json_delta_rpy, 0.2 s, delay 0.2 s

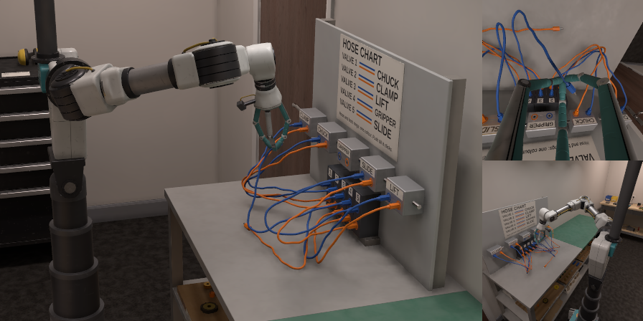R 600 -70 257, 21 17 -96, 38 89 24, 3, tips 0 -5 199, 11 5 197, -5 3 198. Base. Camera -143 -2156 1025, 28 90 -34, 96 -29 1

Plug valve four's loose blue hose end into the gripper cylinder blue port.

{"arm": {"position": {"x": 35.3, "y": -7.8, "z": -10.0}, "rotation": {"roll": -0.2, "pitch": 0.2, "yaw": -9.8}, "grip": 0.00}}
